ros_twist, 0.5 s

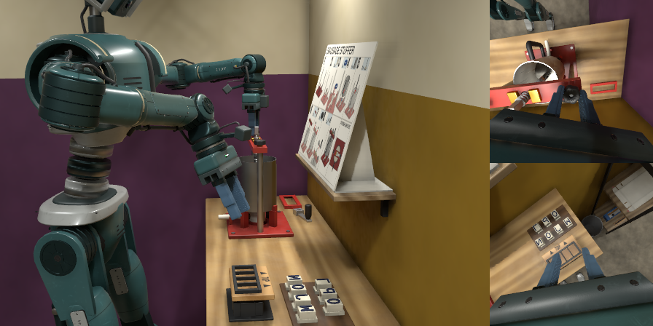R 392 -266 1026, 41 -10 -91, -23 -97 0, 40. L 370 405 1083, 0 -1 -100, 19 98 -1, 28. Base. Camera 504 -1284 1326, -10 98 -20, 100 9 -1

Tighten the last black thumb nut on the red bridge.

right_twist: {linear: {x: 0.000, y: 0.000, z: 0.000}, angular: {x: 0.00, y: 0.00, z: 0.00}}
right_gripper: {position: 0.040}
left_twist: {linear: {x: 0.000, y: 0.000, z: 0.000}, angular: {x: 0.00, y: -0.02, z: -1.48}}
left_gripper: {position: 0.025}
cmd_vel: {linear: {x: 0.000, y: 0.000}, angular: {z: 0.000}}
